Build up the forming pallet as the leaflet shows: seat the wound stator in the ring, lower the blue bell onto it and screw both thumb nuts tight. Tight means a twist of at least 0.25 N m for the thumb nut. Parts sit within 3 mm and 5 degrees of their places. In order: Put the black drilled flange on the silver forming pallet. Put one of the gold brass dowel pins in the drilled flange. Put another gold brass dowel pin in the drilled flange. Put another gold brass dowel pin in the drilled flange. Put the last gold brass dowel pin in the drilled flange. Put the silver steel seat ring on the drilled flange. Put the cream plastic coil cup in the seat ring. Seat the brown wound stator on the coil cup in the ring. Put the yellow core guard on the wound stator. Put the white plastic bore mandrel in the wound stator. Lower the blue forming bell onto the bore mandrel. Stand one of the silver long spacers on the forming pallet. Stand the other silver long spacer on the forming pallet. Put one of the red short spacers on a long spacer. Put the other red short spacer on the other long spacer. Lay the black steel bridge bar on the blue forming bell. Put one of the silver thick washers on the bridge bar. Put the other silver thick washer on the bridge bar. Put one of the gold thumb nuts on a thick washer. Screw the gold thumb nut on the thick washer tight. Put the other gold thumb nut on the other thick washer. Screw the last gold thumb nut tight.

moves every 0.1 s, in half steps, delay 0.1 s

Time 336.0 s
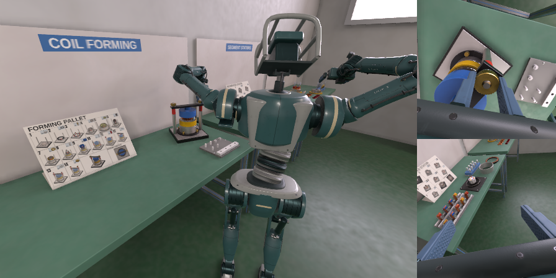C526 R671541529520547586597500478110e673515407 L485593591499600500569501427035e464535520

L502500503502610499500
L502500503502612499500
L502500503502612499500e493518501
L503500500503612498500
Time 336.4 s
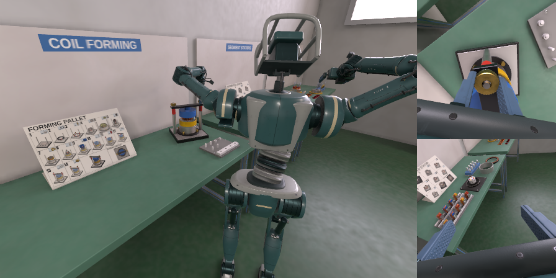C526 R671541529520547586597500478110e673515407 L485593592500600500495500400035e463537520

L503500500503610498500
L503500500503610498500
L503500500503612498500
L502500499503612498500
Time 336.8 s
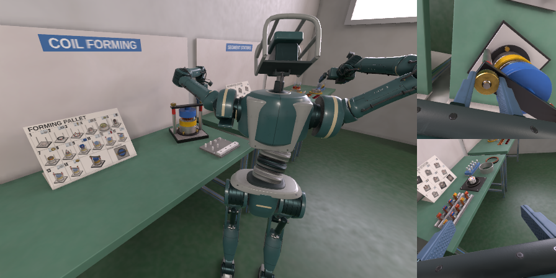C526 R671541529520547586597500478110e673515407 L485593592500600499425500434035e463539520

L502500499503612498500e493512498
L502500499503586498500
L502500499502544499500
hold
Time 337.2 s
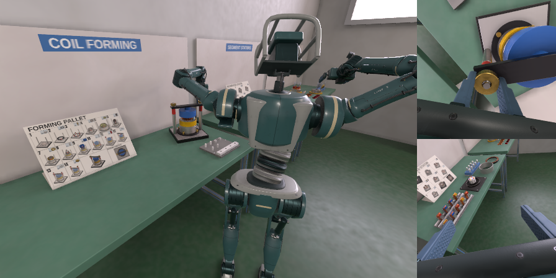C526 R671541529520547586597500478110e673515407 L485593592500600499400500504035e462541521

hold
L500500497500500497510
L499500498500498497508
hold
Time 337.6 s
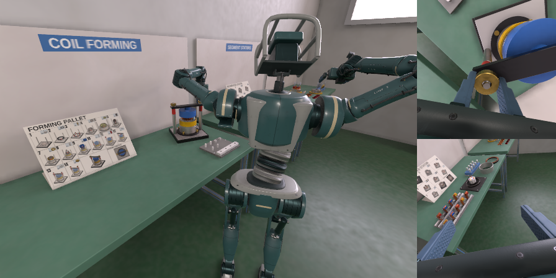C526 R671541529520547586597500478110e673515407 L485593592501600499400501510037e462541521

hold
L500502500500492500500
L500500500500456500500
L500500500500416500500
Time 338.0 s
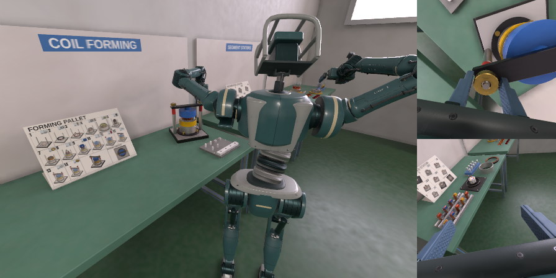C526 R671541529520547586597500478110e673515407 L485593592501600500400501507043e462541520

L500500500497394500500e500496497
L500500500497390500500
L501500502500390500500
L503498500500390500500
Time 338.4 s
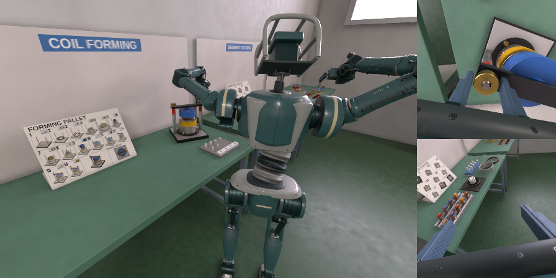C526 R671541529520547586597500478110e673515407 L485593592501600500419501442043e462540520

L502500499499390498500e502494499
L500500500499388498500
L498502501497388500500
L500500500497390500500e506492501
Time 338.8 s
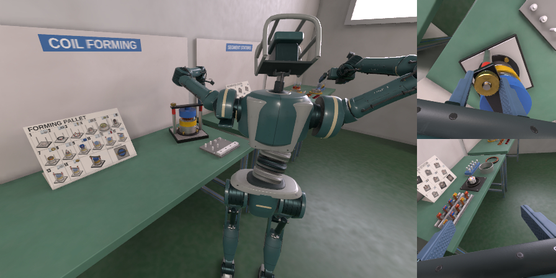C526 R671541529520547586597500478110e673515407 L485593592501600501486501401043e463538519

L500498500500390500500
L500500500500390500500
L500500500498390501500
L500500500497390500500e506492501
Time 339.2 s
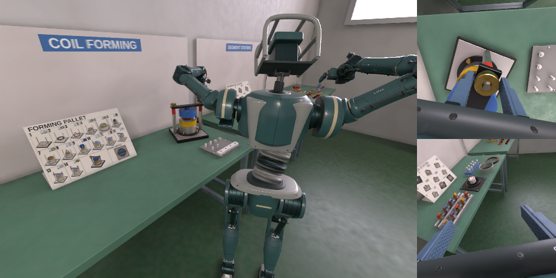C526 R671541529520547586597500478110e673515407 L485593592500600501562501422043e464535519

L500498500499390498500
L499500498500390500500
L500500500500390500500
L500500500499390498500e508488501
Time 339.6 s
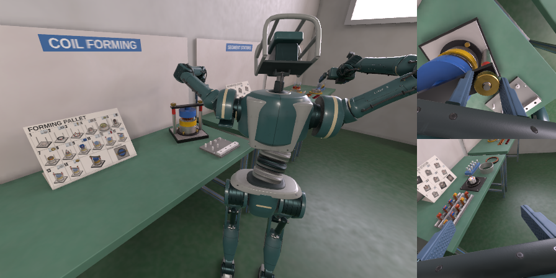C526 R671541529520547586597500478110e673515407 L485593592499600500600501491043e465533519

L500500500497388500500
L500500500497388500500
L501500502500390500500e508488501
L501498502500390500500
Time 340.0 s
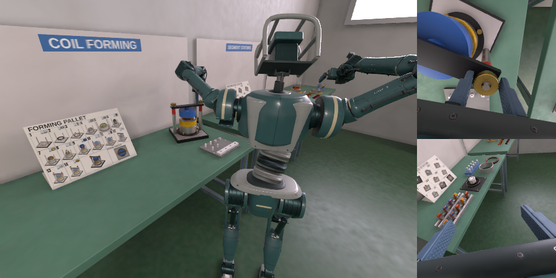C526 R671541529520547586597500478110e673515407 L485593592500600499575501566043e468529520

L500500500497390500500
L500500500497390500500
L500500500500390500500
L500500500500390500500e510486497
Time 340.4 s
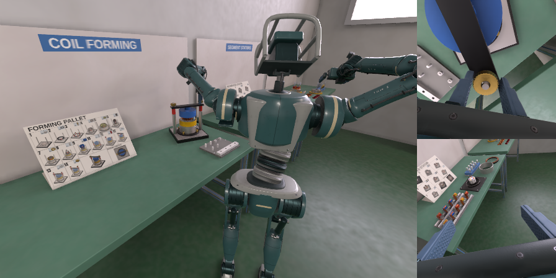C526 R671541529520547586597500478110e673515407 L485593592500600498505502600043e470526520

L500500500499390498500
L500500500499396498500
L501498502500434500500
hold
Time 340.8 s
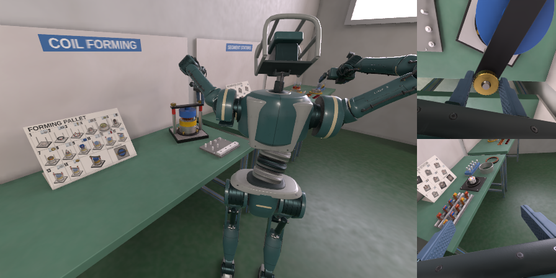C526 R671541529520547586597500478110e673515407 L485593592501600499432501574043e473523519

hold
L500502500499500498479
hold
hold
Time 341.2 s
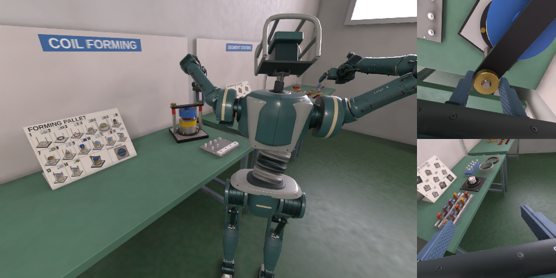C526 R671541529520547586597500478110e673515407 L485593592501600499425501566041e474522520

hold
L500500500500508500500
L499500498501544502500
L499500498501584502500
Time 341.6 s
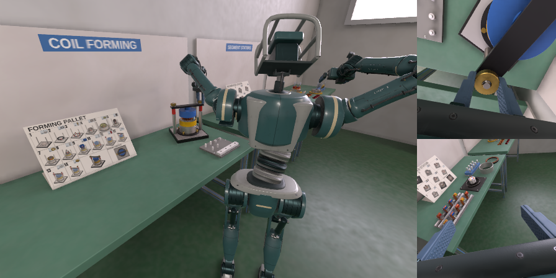C526 R671541529520547586597500478110e673515407 L485593592502600499426502567035e474522520

L499500498501606502500
L497500500503610500500e480522500
L498500501503610500500
L497500502503608500500
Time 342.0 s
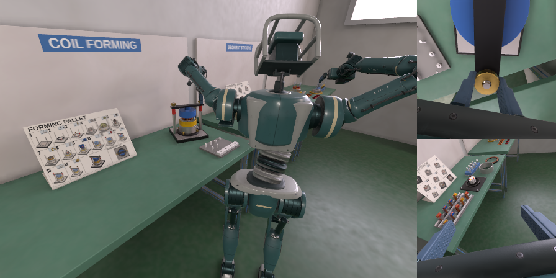C526 R671541529520547586597500478110e673515407 L486593592501600498486502599035e471526520

L497500502504608502500
L497500502506610501500
L497500502504610499500e482520496
L498500504504610499500
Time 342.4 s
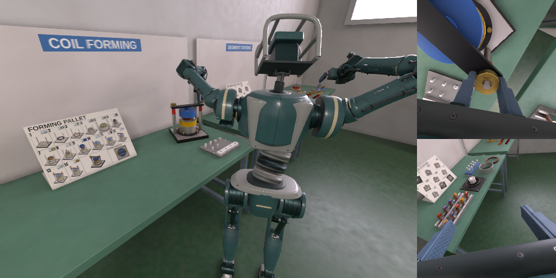C526 R671541529520547586597500478110e673515407 L486593591499600498561502579035e469529520

L498500504504610499500
L498500504503608498500
L499500506503608498500
L499500506503610498500
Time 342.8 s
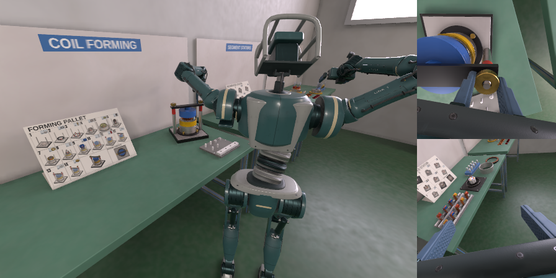C526 R671541529520547586597500478110e673515407 L485593591498600499599502512035e466532520

L499500506503610498500e486518498
L501500504503610498500
L501500504503610498500
L502500503503610498500
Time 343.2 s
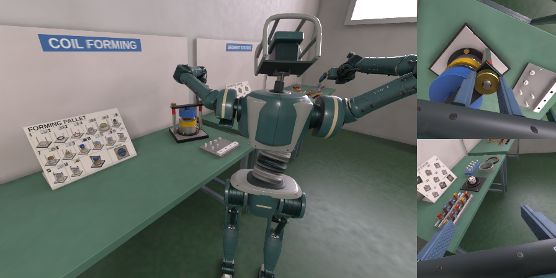C526 R671541529520547586597500478110e673515407 L485594591498600500577501437035e464535520

L502500503503610498500
L502500503502610499500e493516501
L504500502502610499500
L504500502502610499500
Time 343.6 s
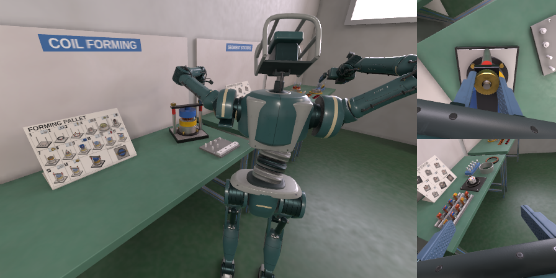C526 R671541529520547586597500478110e673515407 L485594592500600500509500400035e463537520

L504500502502610499500
L503500500503602498500
L503500500503568498500
L503500500502530499500
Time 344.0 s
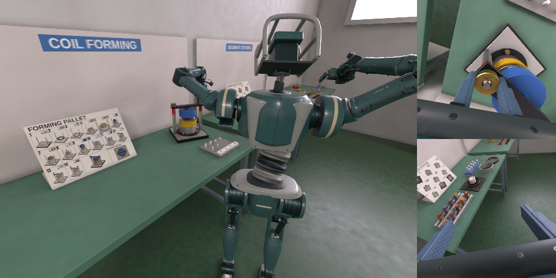C526 R671541529520547586597500478110e673515407 L485594592501600500438500422035e462539520

hold
hold
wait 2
L502500499500504500510
L502500499500504500509
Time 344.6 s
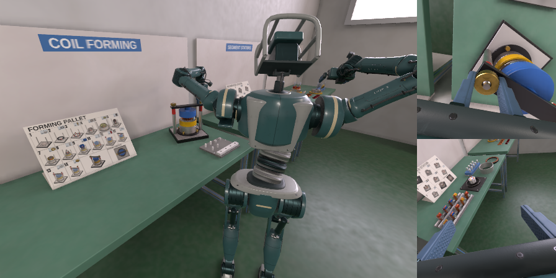C526 R671541529520547586597500478110e673515407 L485594592501600500429501429035e462539520

hold
hold
L498490501
L500474500e502496499
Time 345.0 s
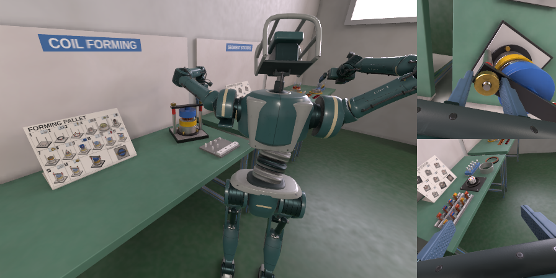C526 R671541529520547586597500478110e673515407 L485594592501600500428501430044e462539520

L494454495e498494494
L479438486
L454436467500500500536
L429448444
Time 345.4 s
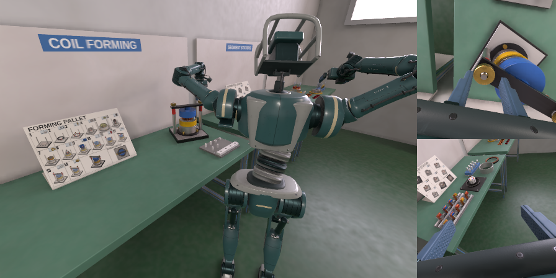C526 R671541529520547586597500478110e673515407 L484585591501600500428501430044e462537519

L412462432
L410468433
L426474443
L448482459
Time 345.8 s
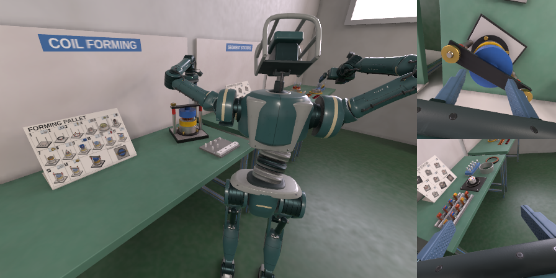C526 R671541529520547586597500478110e673515407 L467575578501600501428501430071e452541507

L469490476
hold
hold
hold
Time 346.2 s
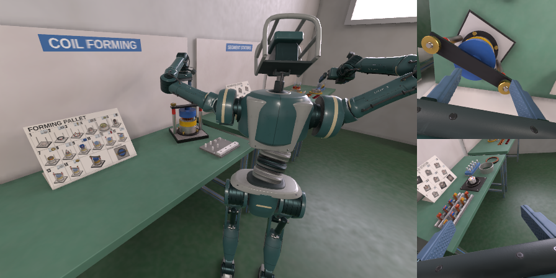C526 R671541529520547586597500478110e673515407 L459572572501600500428501430080e449544502

L500500500
hold
hold
hold
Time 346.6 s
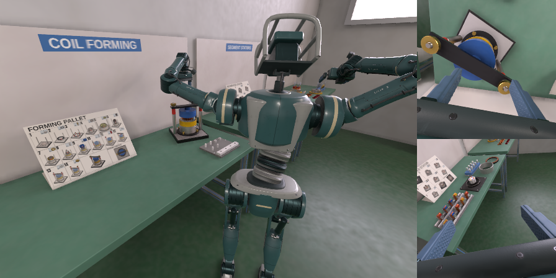C526 R671541529520547586597500478110e673515407 L459572572501600500428501430080e449544502

hold
hold
hold
hold
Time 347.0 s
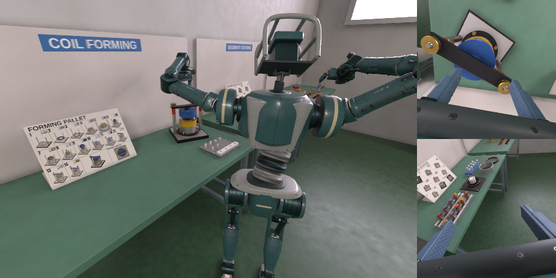C526 R671541529520547586597500478110e673515407 L459572572501600500428501430080e449544502

done
